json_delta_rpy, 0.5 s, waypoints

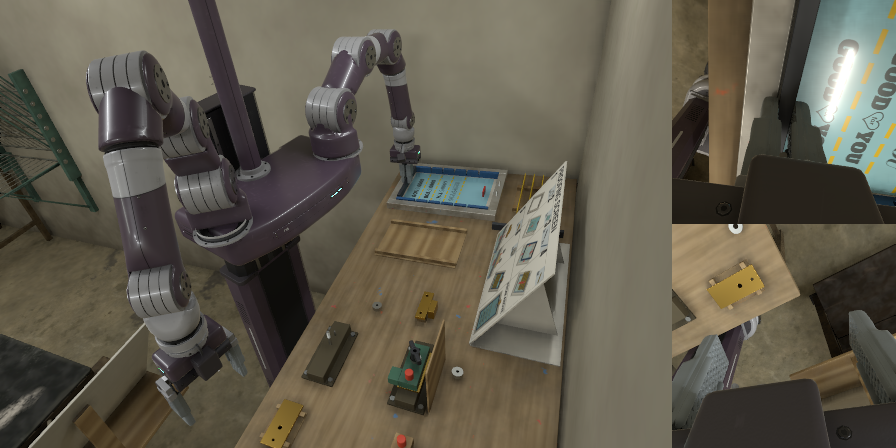R 321 -432 297, 0 0 -100, 0 -100 0, 94. L -7 568 40, 0 0 -100, 96 29 0, 10. Base. Camera 822 -565 904, -60 55 -59, 75 65 -15

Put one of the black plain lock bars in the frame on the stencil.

{"right": {"position": {"x": -0.1, "y": -0.1, "z": 0.0}}, "left": {"position": {"x": -1.2, "y": -0.7, "z": -2.4}, "grip": 0.27}, "base": {"forward": 0.1, "left": -0.2, "turn_left": 0.0}}
